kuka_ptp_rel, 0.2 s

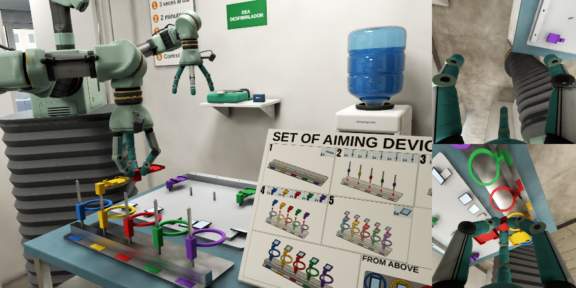R joints 60 97 -58 111 -122 110 -10, 311 -543 180, 0 -1 -100, -98 19 0, 15, tips 0 -16 146, 12 7 145, -14 8 146. L joints 110 23 -89 102 -109 116 -49, 448 64 307, 0 0 -100, 0 -100 0, 142, tips 0 82 147, 71 -41 147, -71 -41 147. Torso joints 426. Base. Camera 455 -1375 407, 4 98 -21, 100 -6 -6

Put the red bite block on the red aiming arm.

R: PTP_REL {A1 -0.77, A2 2.12, A3 0.41, A4 -3.83, A5 1.24, A6 -0.35, A7 -5.42}
R: GRIP(0.0)
